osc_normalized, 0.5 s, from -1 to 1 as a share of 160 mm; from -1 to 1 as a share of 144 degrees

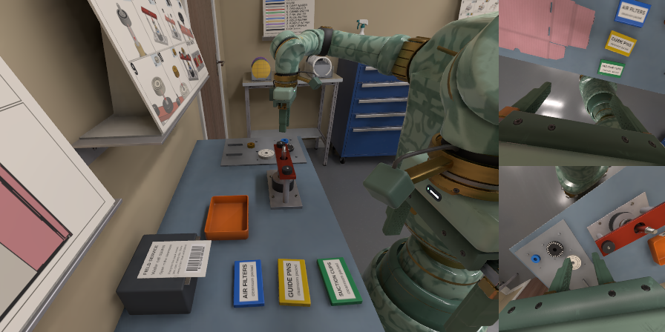R 430 -249 151, 0 0 -100, 32 95 0, 38. L 346 272 188, 0 0 -100, 0 -100 0, 110. Base. Camera 531 438 434, 2 -85 -53, -100 1 -4

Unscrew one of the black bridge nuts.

[0.077, 0.259, 0.021, 0.003, -0.002, -0.441, 0.34, 0.000, 0.000, 0.000, 0.000, 0.000, 0.000, -1.00, 0.000, 0.000, 0.000]
